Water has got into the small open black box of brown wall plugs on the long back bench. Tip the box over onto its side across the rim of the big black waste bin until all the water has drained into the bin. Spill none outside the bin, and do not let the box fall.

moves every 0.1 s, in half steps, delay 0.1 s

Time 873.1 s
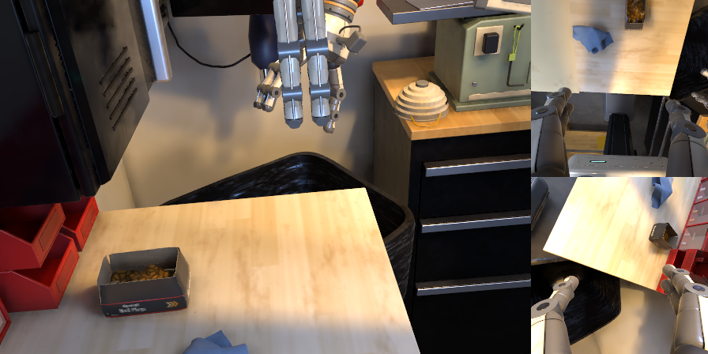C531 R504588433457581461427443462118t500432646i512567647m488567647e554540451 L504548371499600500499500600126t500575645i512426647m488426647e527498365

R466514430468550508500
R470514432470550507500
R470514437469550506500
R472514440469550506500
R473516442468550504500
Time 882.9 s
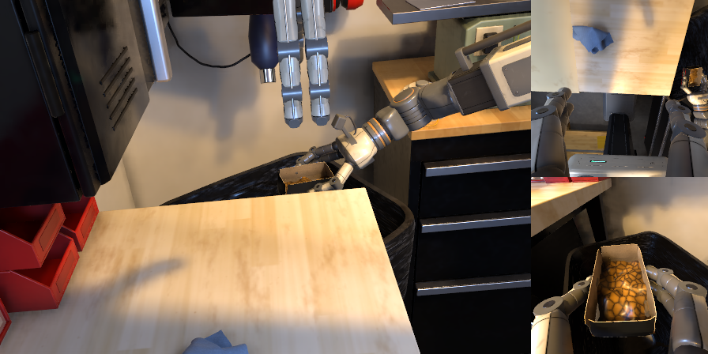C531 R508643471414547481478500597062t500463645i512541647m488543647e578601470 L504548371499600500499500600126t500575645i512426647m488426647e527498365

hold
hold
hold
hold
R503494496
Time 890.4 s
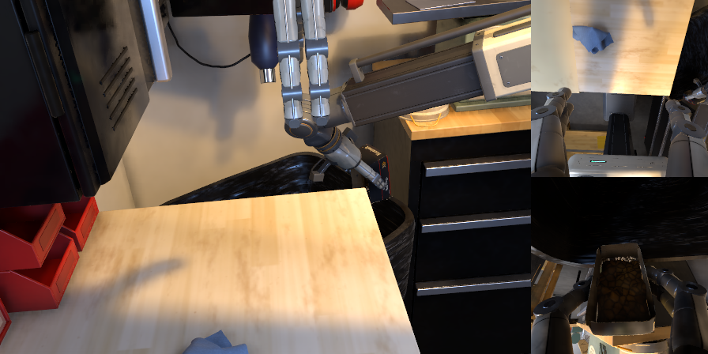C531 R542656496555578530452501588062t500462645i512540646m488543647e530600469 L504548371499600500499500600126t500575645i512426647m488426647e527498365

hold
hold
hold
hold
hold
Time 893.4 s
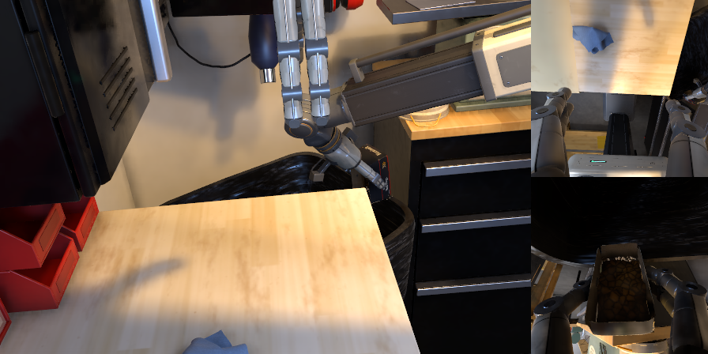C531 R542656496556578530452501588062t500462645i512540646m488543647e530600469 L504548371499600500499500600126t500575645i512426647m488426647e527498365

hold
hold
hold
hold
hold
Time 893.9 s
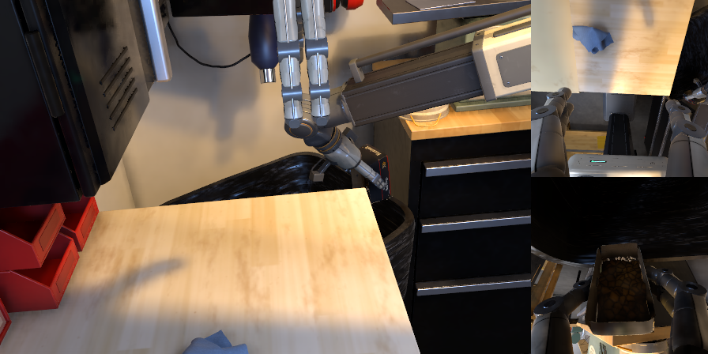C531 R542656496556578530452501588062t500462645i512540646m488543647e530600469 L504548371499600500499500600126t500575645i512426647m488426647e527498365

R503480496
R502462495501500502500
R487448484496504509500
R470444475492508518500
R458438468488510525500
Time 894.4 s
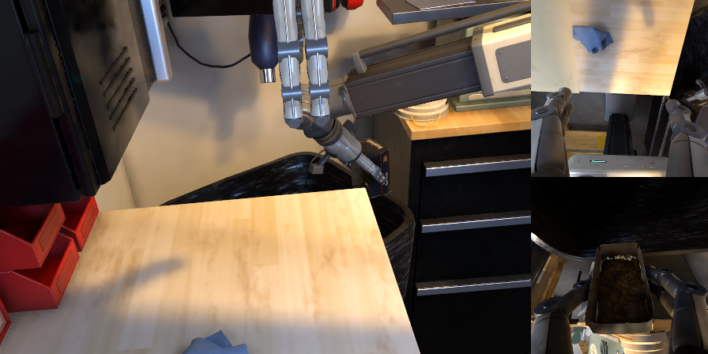C531 R541651494553580528453500588062t500462645i512540646m488543647e530594468 L504548371499600500499500600126t500575645i512426647m488426647e527498365

R450434466487512530500
R448432462486512533500
R448434460486512533500
R451436461488512532500
R451438461489512534500
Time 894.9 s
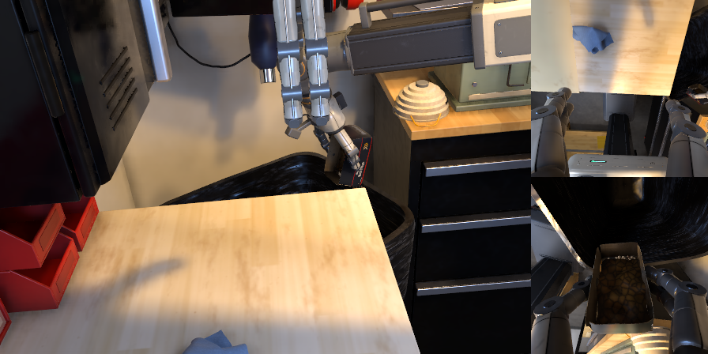C531 R527635484531594513463500593062t500462645i512540646m488543647e531574467 L504548371499600500499500600126t500575645i512426647m488426647e527498365

R450438459489514534500
R451438456489512534500
R450438454491512534500
R450438454491512534500
R451444452491510534500
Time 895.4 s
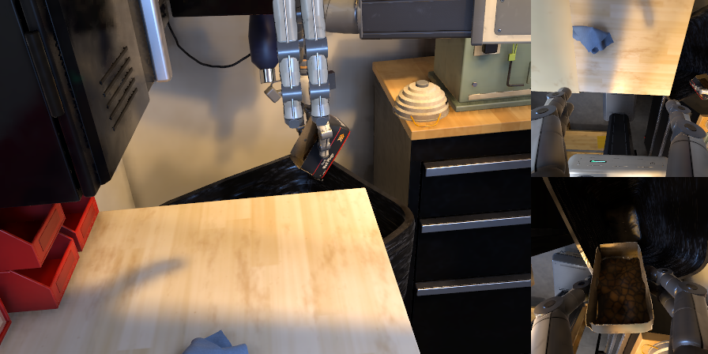C531 R512620473501600501474500597062t500462646i512540646m488543647e535558463 L504548371499600500499500600126t500575645i512426647m488426647e527498365

R451450447491510534500
R449454444494510535500
R448460442494510535500
R446468438495510537500
R445474432495510537500
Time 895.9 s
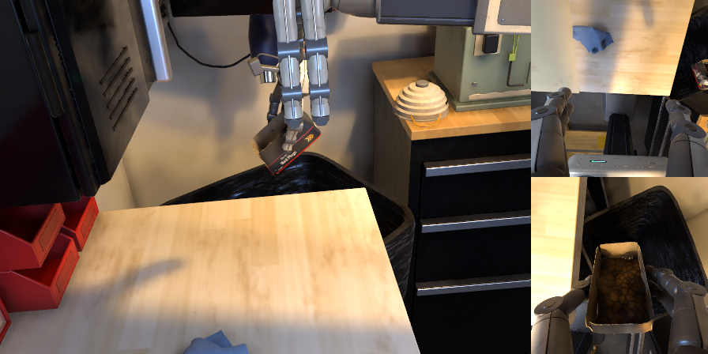C531 R497608458469595495484500599062t500462646i512540646m488543647e540551454 L504548371499600500499500600126t500575645i512426647m488426647e527498365

R443478424495510537500
R442482418497508536500
R443490412498506533500
R446498409497506531500
R450502409497504529500
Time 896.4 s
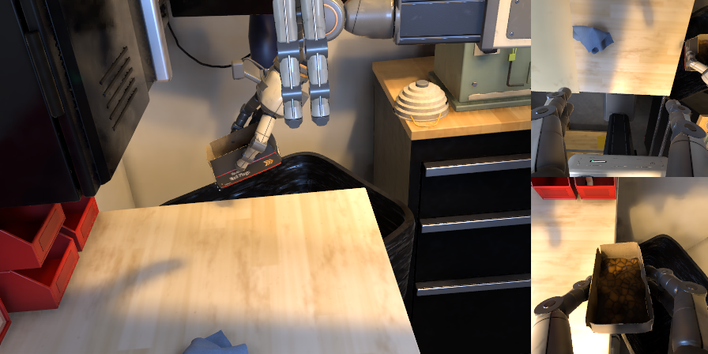C531 R480604438440580496492500600062t500462646i512540646m488543647e542555437 L504548371499600500499500600126t500575645i512426647m488426647e527498365

R453506409499502528500
R452510408498502526500
R453512405499502523500
R457512405500500521500
R461510403499500519500
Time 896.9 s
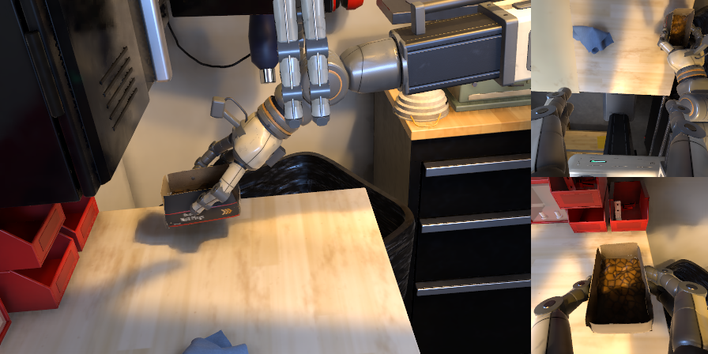C531 R465607413422563496495500600062t500462646i512540646m488543647e538566417 L504548371499600500499500600126t500575645i512426647m488426647e527498365

R460506401500500516500
R458504402499500514500
R461498412500498512500
R467498427500498509500
R480510451499500507500
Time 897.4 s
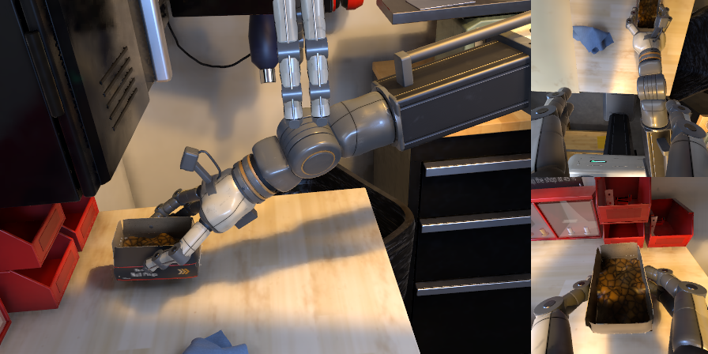C531 R453609387414551496495500600062t500462645i512540646m488543647e530574396 L504548371499600500499500600126t500575645i512426647m488426647e527497365

R492524473
R499526489
R499518498
R503512501
R504506503
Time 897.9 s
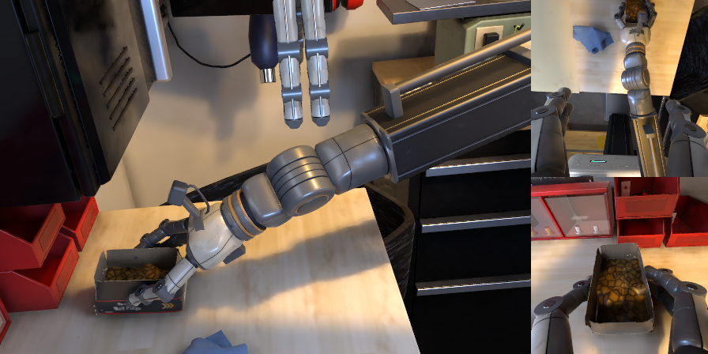C531 R449615380413549496495500600062t500462645i512540646m488543646e527580389 L504548371499600500499500600126t500575645i512426647m488426647e527497365

hold
R503498501501500502500
hold
hold
hold
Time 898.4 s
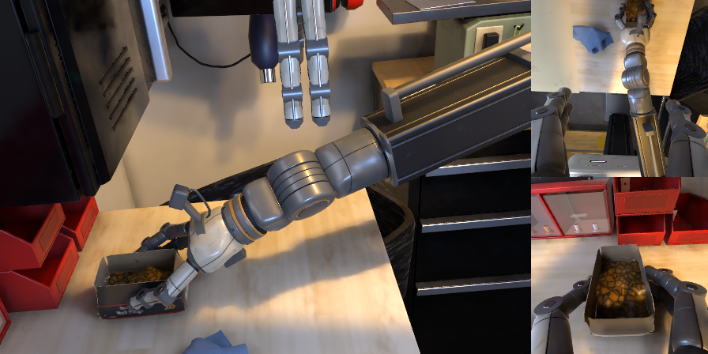C531 R449616380413548496495501600062t500462645i512540646m488542646e527581389 L504548371499600500499500600126t500575645i512426647m488426647e527498365

R503494501500500500500
hold
hold
hold
R503494501500500500500
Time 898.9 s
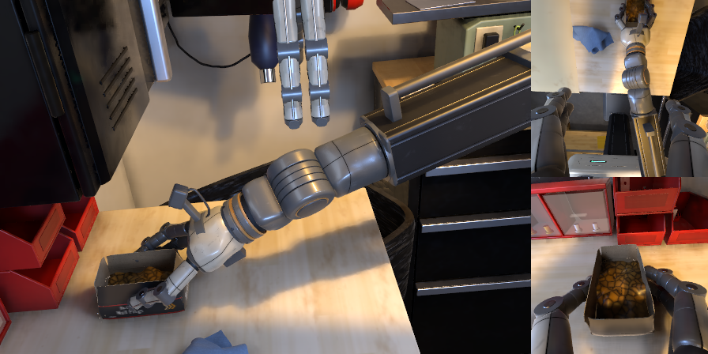C531 R449616380413549495496501600062t500462646i512540646m488542646e526581390 L504548371499600500499500600126t500575645i512426647m488426647e527498365

hold
hold
hold
R503494501500500500500
hold
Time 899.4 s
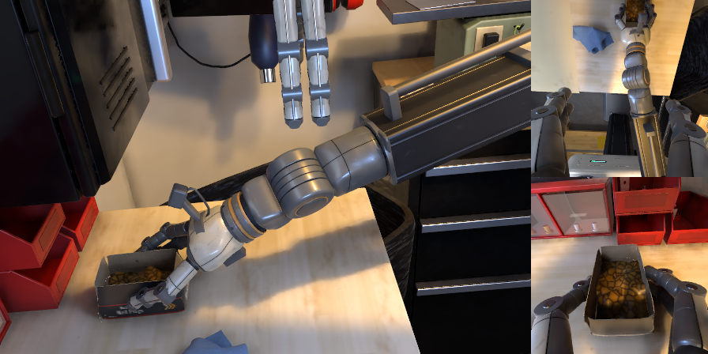C531 R450616380413549495496502600062t500462646i512540646m488542646e526581390 L504548371499600500499500600126t500575645i512426647m488426647e527498365

hold
hold
R502498499t500522496i500484498m500484498
R503498501501500502500t500509499i500493500m500493500
R503498501502498504500t500499500i500501500m500501500
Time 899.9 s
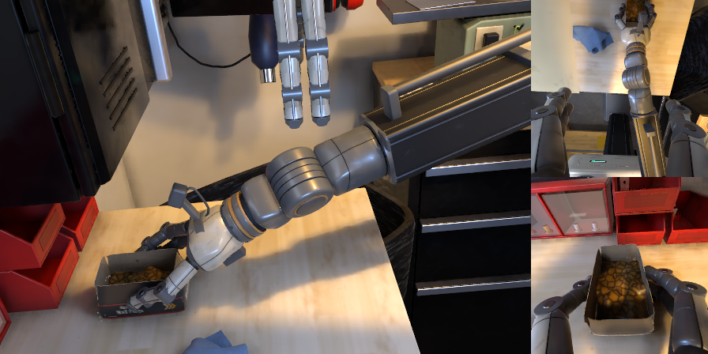C531 R449616380413550496496502600062t500462646i512540646m488542646e526580390 L504548371499600500499500600126t500575645i512426647m488426647e527497365

Rt500498500i500502500m500502500
R503498501501500502500t500497500i500503500m500503500
Rt500497500i500503500m500504500
Rt500488500i500509500m500509500
Rt500481500i500517500m500516500
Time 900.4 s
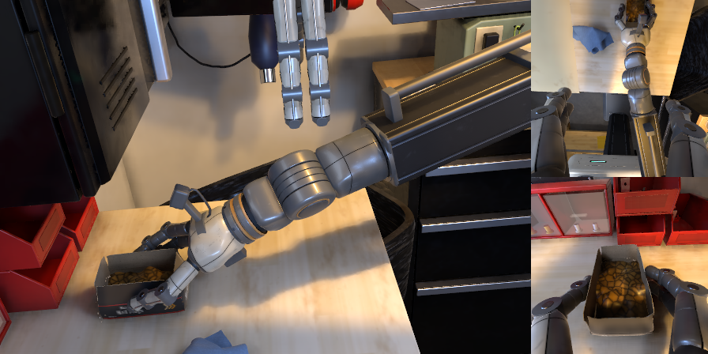C531 R450616380412548495495501600070t500458646i512543647m488546646e527581390 L504548371499600500499500600126t500575645i512426647m488426647e527498365

Rt500476500i500520500m500522500
Rt500485500i500517500m500515500
Rt500490499m500506499
hold
hold
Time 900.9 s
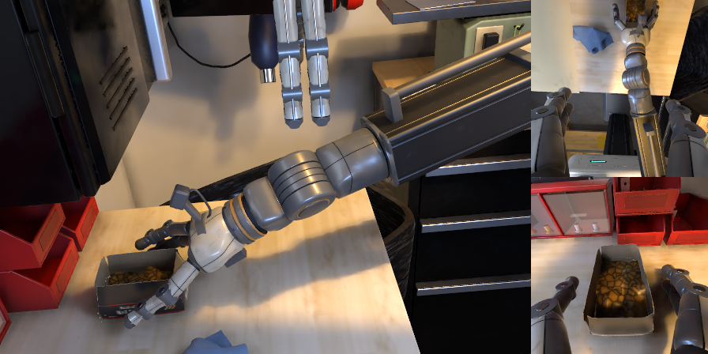C531 R450616380412548495495501600118t500432646i512567647m488568647e527581390 L504548371499600500499500600126t500575645i512426647m488426647e527498365

Rt500500499
Rt500501500m500501500
R503496501
R505492502
R514480501
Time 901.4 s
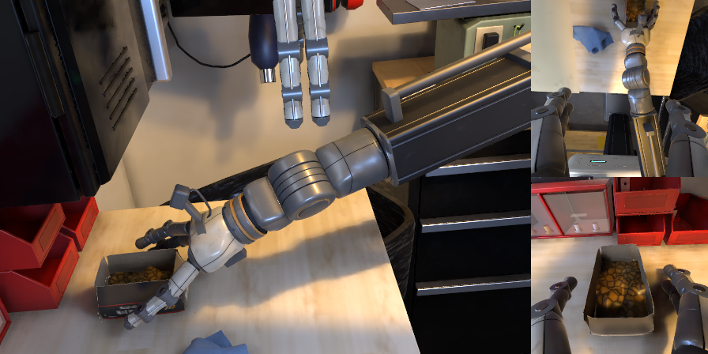C531 R450616380412548495495501600120t500431645i512568647m488568646e527581390 L504548371499600500499500600126t500575645i512426647m488426647e527498365

R523468501
R537452501
R549438498
R554430498
R554430498
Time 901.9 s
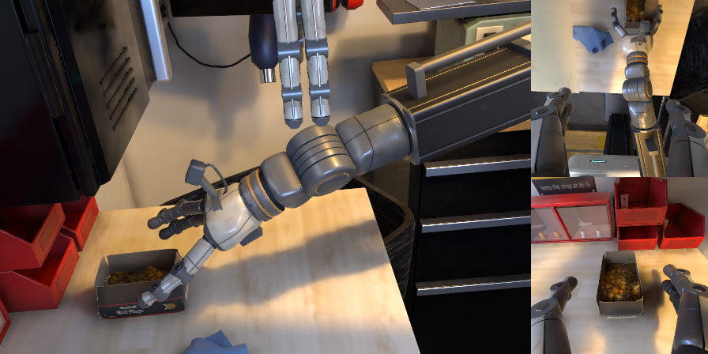C531 R457607380412548495495501600120t500431645i512568647m488568646e534573390 L504548371499600500499500600126t500575645i512426647m488426647e527498365

R544440501
R531456503
R516474505
hold
R503496501
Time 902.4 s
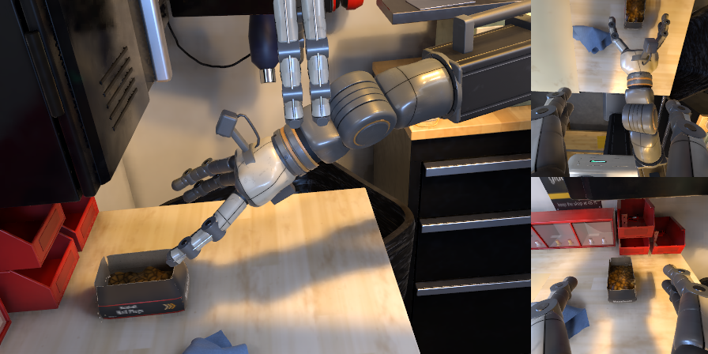C531 R467594381413548495495501600120t500431645i512568647m488568646e544562391 L504548371499600500499500600126t500575645i512426647m488426647e527498365

hold
hold
hold
hold
hold
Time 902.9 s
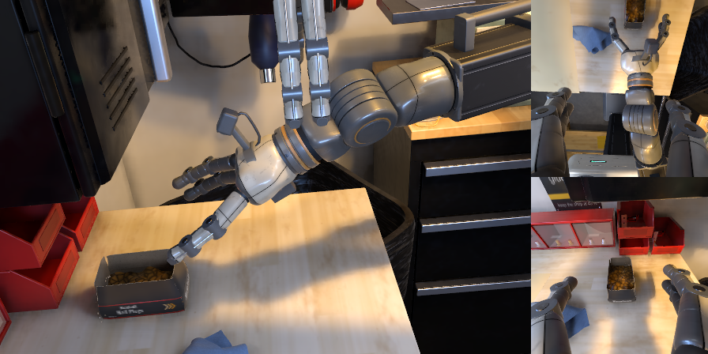C531 R467593381412548495495501600120t500431645i512568647m488568646e544562391 L504548371499600500499500600126t500575645i512426647m488426647e527498365

hold
hold
hold
hold
hold
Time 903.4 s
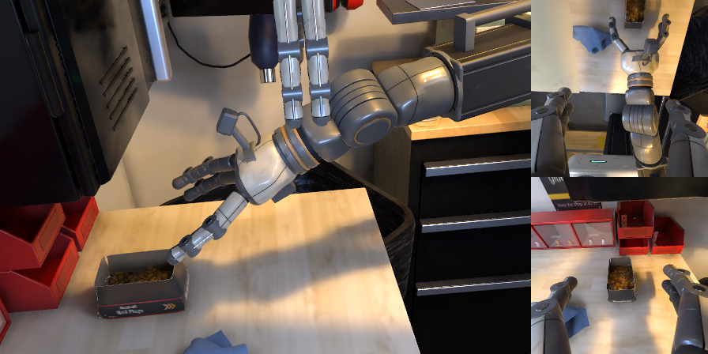C531 R467594381412548495495501600120t500431645i512568647m488568646e544562391 L504548371499600500499500600126t500575645i512426647m488426647e527498365

hold
hold
hold
hold
hold
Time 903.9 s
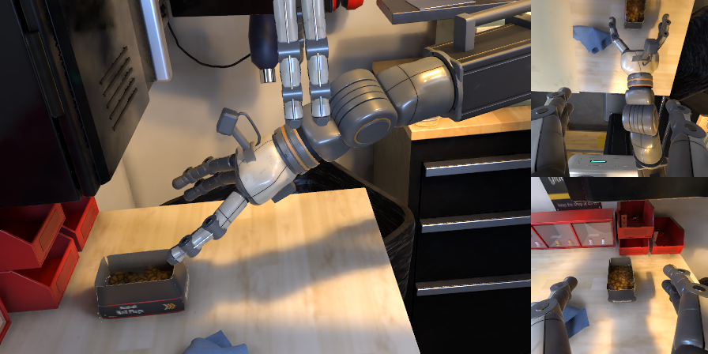C531 R467594381412548495495501600120t500431645i512568647m488568646e544562391 L504548371499600500499500600126t500575645i512426647m488426647e527498365

done
